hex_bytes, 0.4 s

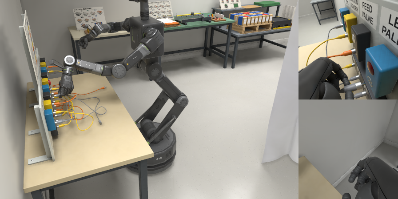R -567 646 2049, -38 83 -41, -73 0 68, 12, tips 17 28 106, 17 66 108, 7 44 74, -10 40 66, -21 39 60. L -542 718 1352, -41 89 -20, -43 0 90, 2, tips 18 -33 106, 19 -56 109, 7 -45 63, -10 -43 56, -22 -42 51. Base. Camera 880, -1 48 88, 100 2 0

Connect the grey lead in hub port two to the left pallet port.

7FE8057FE800800800DF280080080080080080080080080080080080080080080080C7FC8038067ED7F2FFF7FB86C83F7E97AA843800800800800800800800800800800800800
